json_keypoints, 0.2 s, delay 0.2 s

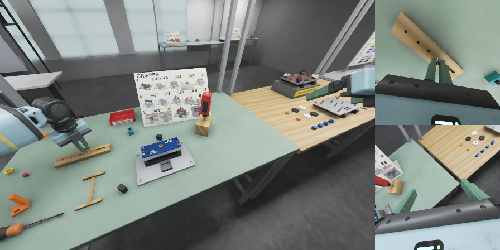R 518 -423 315, 71 -10 -70, -15 -99 0, 110. L 551 458 51, 0 0 -100, 82 -57 0, 10. Base. Head 0 40. Camera 192 0 488, 76 0 -64, 0 -100 0
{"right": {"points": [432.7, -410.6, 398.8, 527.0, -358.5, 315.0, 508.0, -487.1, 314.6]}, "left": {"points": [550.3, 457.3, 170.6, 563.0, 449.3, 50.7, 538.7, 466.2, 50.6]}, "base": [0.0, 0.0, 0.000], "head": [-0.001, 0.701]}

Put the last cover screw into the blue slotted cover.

{"right": {"points": [432.4, -410.8, 398.9, 526.8, -358.7, 315.2, 507.8, -487.3, 314.8]}, "left": {"points": [551.3, 457.1, 207.4, 560.2, 451.9, 87.4, 543.8, 463.3, 87.4]}, "base": [0.1, 0.1, 0.000], "head": [0.001, 0.702]}
